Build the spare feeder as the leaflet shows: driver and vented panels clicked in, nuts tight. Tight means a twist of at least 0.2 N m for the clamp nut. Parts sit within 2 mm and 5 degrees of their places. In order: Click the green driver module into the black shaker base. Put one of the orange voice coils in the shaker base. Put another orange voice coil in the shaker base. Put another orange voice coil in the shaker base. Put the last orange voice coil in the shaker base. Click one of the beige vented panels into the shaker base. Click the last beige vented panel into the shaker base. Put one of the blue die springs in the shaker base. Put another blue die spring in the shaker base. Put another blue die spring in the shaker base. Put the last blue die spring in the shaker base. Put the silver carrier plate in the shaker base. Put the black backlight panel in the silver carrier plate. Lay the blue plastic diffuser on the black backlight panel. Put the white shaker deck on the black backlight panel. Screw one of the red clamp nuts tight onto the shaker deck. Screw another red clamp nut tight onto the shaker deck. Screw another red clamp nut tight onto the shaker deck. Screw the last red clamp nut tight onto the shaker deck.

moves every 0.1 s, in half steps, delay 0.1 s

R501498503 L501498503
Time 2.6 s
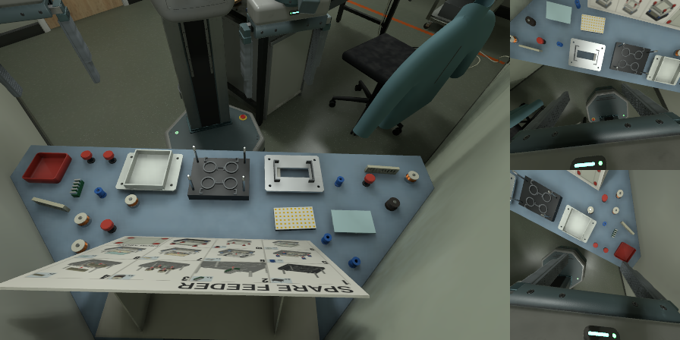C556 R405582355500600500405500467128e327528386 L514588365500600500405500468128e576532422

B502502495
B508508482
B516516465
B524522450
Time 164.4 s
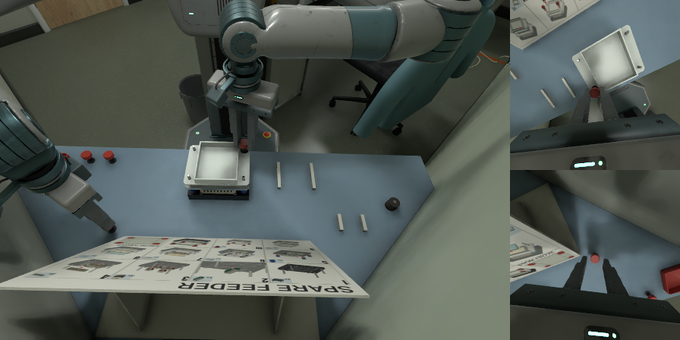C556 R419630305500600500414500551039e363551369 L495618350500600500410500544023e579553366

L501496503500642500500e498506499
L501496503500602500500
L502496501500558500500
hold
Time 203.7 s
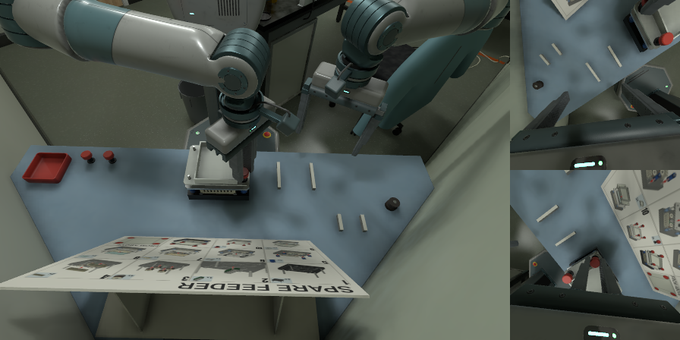C556 R495618329500600500428500430023e415546358 L544614350500600500412500548128e615553396

R499498502500646500500e503486502
R499498502500648500500
R499498502500648500500
R499498502499648502500
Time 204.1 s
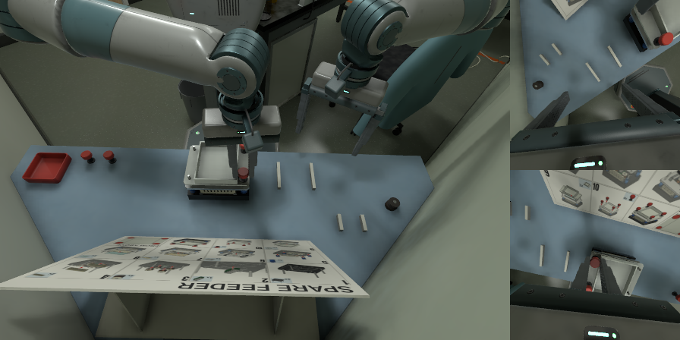C556 R495618329500600500400500503024e415544358 L544614350500600500412500548128e615553396

R499498502499648502500
R499498502500648500500
R499498502500648500500e509480504
R499498502500650500500
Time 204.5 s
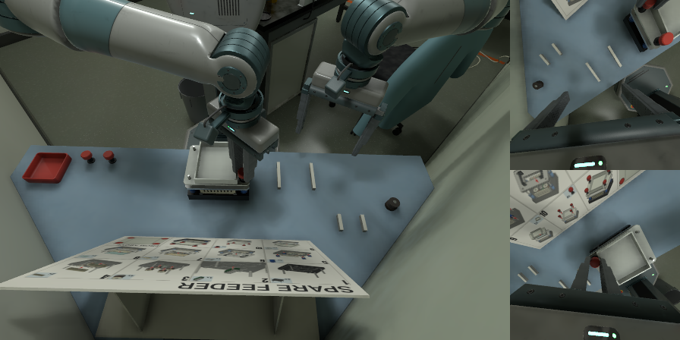C556 R495618329500600500435500576024e416541359 L544614350500600500412500548128e615553396

R499498502500650500500
R498498503500648500500
R498498503500648500500
R498498503500648500500
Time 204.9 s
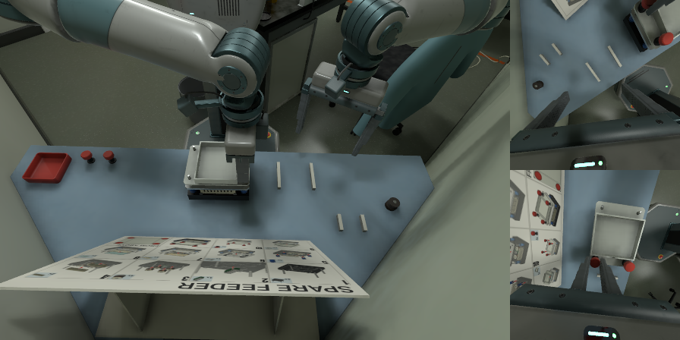C556 R495618328500600500513500599024e417537360 L544614350500600500412500548128e615554396

R498498503500648500500e513476506
R498498503500648500500
R498498503500648500500
R498498503500648500500
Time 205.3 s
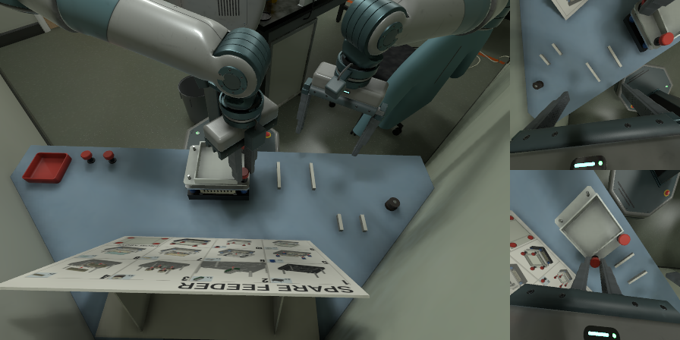C556 R495618328500600500582501558024e418533361 L544614350500600500412500548128e615553396

R498498503500648500500
R498498503500650500500e518472509
R498498503500650500500
R498498503500648500500
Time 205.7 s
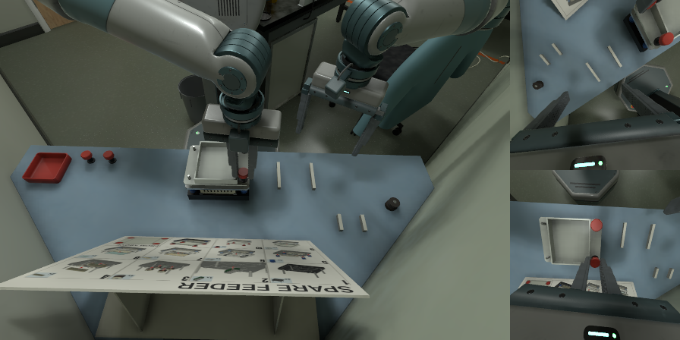C556 R495618328500600500598500478024e420528362 L544614350500600500412500548128e615553396

R498498503500648500500
R498498503500648500500
R499496502500648500500
R499496502500640500500
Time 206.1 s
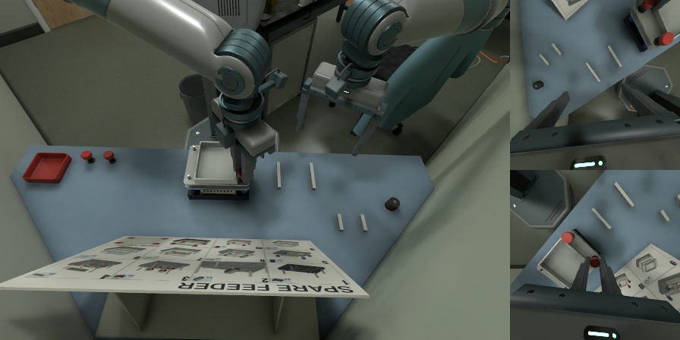C556 R495618328500600500549500413024e422523364 L544614350500600500412500548128e615553396

R499496502500602500500
R499496502500558500500
hold
hold
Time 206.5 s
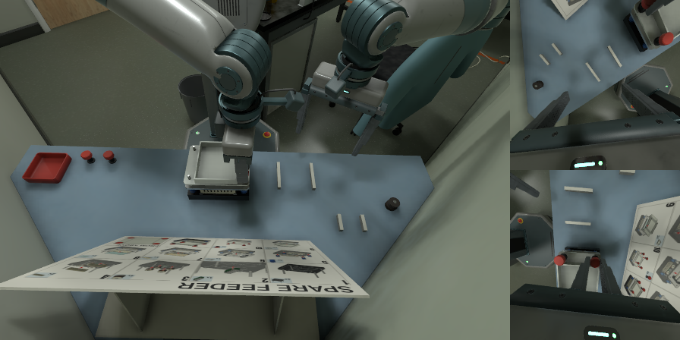C556 R495618328500600500488500401024e425519366 L544614350500600500412500548128e615553396

hold
hold
R499496502500492500510
R499496502500478500509
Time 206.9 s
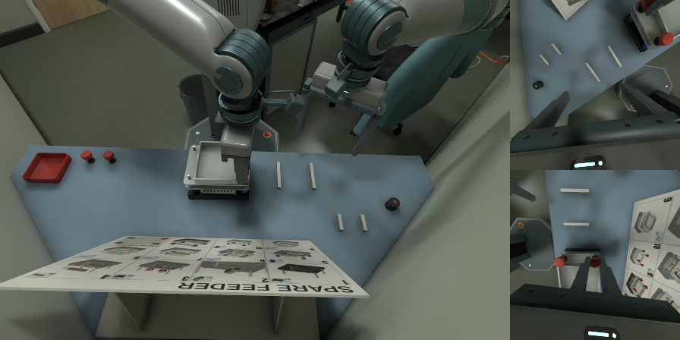C556 R495618328500600500485500401024e425518366 L544614350500600500412500548128e615553396

R498498503500442500500
R498500503500404500500
R496500502500376500500
R496500502500362500500
